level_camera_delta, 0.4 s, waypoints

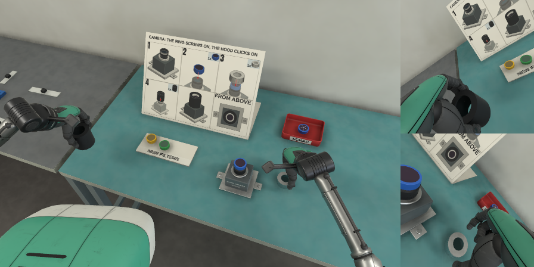R 213 787 490, 0 100 0, 1 0 100, 43, tips 15 7 124, 15 87 126, 6 43 74, -10 40 66, -21 39 60. L -392 664 568, 0 100 0, -18 0 -98, 49, tips 15 -13 124, 23 -78 126, 6 -77 126, -10 -43 56, -22 -42 51. Camera 1636, -5 77 64, 100 6 0

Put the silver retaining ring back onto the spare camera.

R499534503500500500500t500500500i500500500m500500500r500500500l499500500 L500500500500500500486t504458487i498523495m500519494r500501500l500500500
